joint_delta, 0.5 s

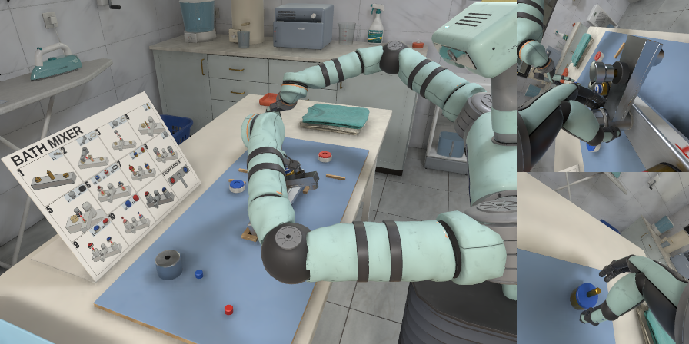R joints 118 66 -110 78 -124 72 -119, 697 -342 69, 0 0 -100, 80 -60 0, 61, tips 12 2 105, 20 76 106, 6 76 105. L joints 90 43 -50 92 114 -83 -5, 566 1 93, 17 0 -98, 0 100 0, 30, tips 14 -18 104, 21 -60 105, 4 -61 105. Torso joints 130. Base. Camera 264 759 587, 36 -79 -50, -92 -40 -3

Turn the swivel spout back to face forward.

R500500500500500500500501t500500500i500500500m500500500 L492513504548446522509485t502468488i497517495m500517493 B500500500
